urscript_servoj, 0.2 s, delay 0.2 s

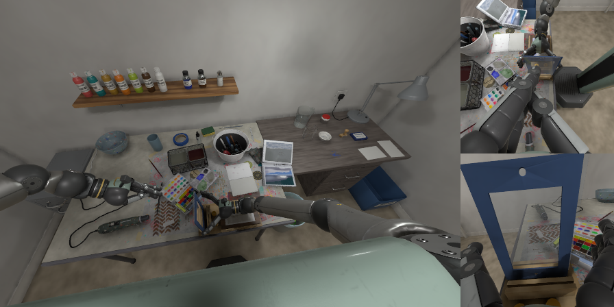R joints 29 21 -86 57 -7 50 115, 403 85 110, 3 100 -7, 100 -3 0, 126, tips 0 -94 133, 23 93 135, 0 93 134, -23 93 135. L joints 70 80 -93 115 -43 27 123, 412 236 323, 1 -74 -68, -100 4 -6, 0, tips 0 -22 143, 23 -3 154, 0 -32 158, -23 -10 156. Torso joints 908. Base. Head -9 52. Camera 129 -9 888, 61 -9 -78, -15 -99 0
servoj([0.5089, 0.3725, -1.5018, 0.9992, -0.1176, 0.8700, 2.0118]) # right
rq_move(0) # right
set_thumb([0.000, -0.094, 0.133]) # right
set_index([0.023, 0.093, 0.135]) # right
set_middle([0.000, 0.093, 0.134]) # right
set_ring([-0.023, 0.093, 0.135]) # right
servoj([1.2224, 1.3940, -1.6281, 2.0020, -0.7513, 0.4641, 2.1407]) # left
rq_move(255) # left
set_thumb([0.000, -0.022, 0.143]) # left
set_index([0.023, -0.003, 0.154]) # left
set_middle([0.000, -0.032, 0.158]) # left
set_ring([-0.023, -0.010, 0.156]) # left
set_torso([0.908])
set_base([0.000, 0.000, 0.0000])
set_head([-0.1507, 0.8991])

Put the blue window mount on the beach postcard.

servoj([0.5087, 0.3648, -1.5001, 0.9966, -0.1188, 0.8632, 2.0108]) # right
set_thumb([0.000, -0.091, 0.135]) # right
set_index([0.023, 0.090, 0.136]) # right
set_middle([0.000, 0.089, 0.137]) # right
set_ring([-0.023, 0.091, 0.135]) # right
set_thumb([0.000, -0.037, 0.132]) # left
set_index([0.023, -0.009, 0.156]) # left
set_middle([0.000, -0.015, 0.156]) # left
set_ring([-0.023, -0.009, 0.156]) # left
set_base([0.000, 0.000, 0.0004])
set_head([-0.1530, 0.8986])
